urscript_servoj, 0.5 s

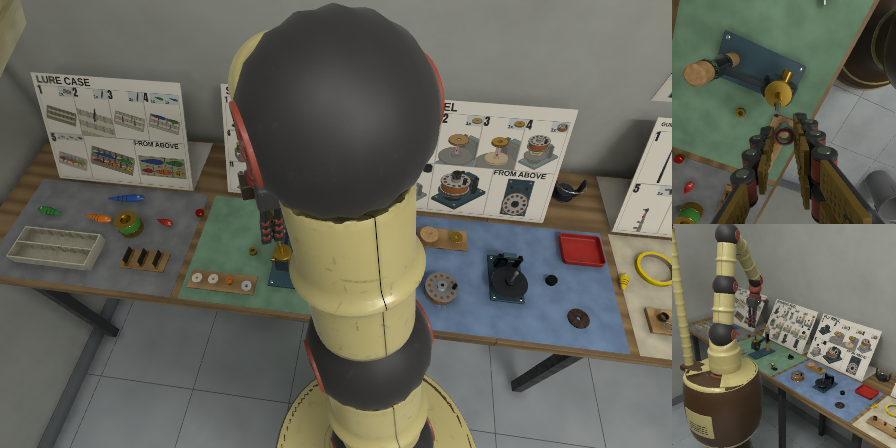R joints -13 17 -12 132 10 43 -94, 456 130 229, -2 12 -99, -99 -15 0, 20. Torso joints 157. Base. Camera -11 55 932, 54 -7 -84, -17 -99 -2
servoj([-0.2183, 0.2897, -0.2039, 2.3042, 0.1769, 0.7461, -1.6322])
rq_move(217)
set_torso([0.157])
set_base([0.000, 0.000, 0.0000])

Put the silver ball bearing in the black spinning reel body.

servoj([-0.1848, 0.3537, -0.1622, 2.2943, 0.2036, 0.6641, -1.6970])
rq_move(234)
